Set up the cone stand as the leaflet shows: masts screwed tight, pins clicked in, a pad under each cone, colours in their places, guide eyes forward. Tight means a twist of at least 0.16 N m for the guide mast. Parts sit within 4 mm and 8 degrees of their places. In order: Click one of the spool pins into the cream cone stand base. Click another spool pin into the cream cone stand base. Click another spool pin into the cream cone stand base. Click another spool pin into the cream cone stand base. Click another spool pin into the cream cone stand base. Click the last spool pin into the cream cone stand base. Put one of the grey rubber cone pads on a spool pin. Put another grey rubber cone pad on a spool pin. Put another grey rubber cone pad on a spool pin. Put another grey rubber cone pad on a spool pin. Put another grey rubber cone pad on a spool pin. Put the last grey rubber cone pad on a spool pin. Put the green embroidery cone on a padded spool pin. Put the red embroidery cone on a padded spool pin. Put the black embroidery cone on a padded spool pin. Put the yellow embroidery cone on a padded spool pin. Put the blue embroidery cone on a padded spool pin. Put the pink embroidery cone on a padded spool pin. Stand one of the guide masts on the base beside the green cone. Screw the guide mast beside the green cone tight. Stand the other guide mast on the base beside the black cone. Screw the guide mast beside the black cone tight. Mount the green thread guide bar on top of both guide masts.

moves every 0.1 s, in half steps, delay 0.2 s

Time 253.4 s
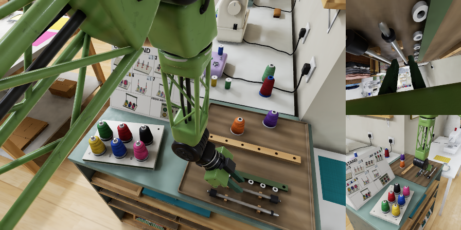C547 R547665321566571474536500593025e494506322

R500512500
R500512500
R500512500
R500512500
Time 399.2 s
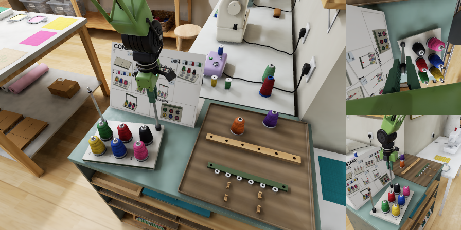C547 R476627386500600499467499405014e450471323

R500500500500572500500
R500500500500574500500
R500500500500574500500
R500500502500572500500
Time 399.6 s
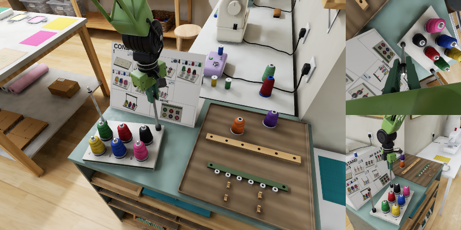C547 R475627386500600499423499436014e450471323

R500500502500566500500
R500500500500540500500
R500500500500514500500
hold
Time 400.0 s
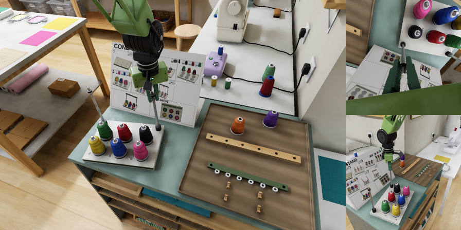C547 R475627386499600499403499475014e451471323

hold
R500500500500500500515
R500500500500500500510
hold
